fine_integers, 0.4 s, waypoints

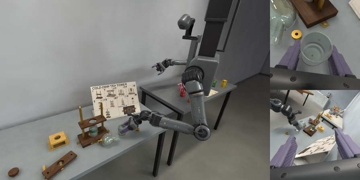R 397 -60 374, 8 99 -9, 76 0 65, 81. L 398 500 61, 68 34 -64, 45 -90 0, 57. Base. Camera -48 1167 757, 43 -80 -42, -87 -50 5
39730,-5960,37430,-9120,-17871,-16901,8101,39837,49990,6051,-26125,-6117,-12133,5713,0,0,0

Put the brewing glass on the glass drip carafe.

39762,-5969,37468,-9119,-17869,-16902,8101,40923,51841,13083,-26207,-6070,-12240,4719,-5,-7,2
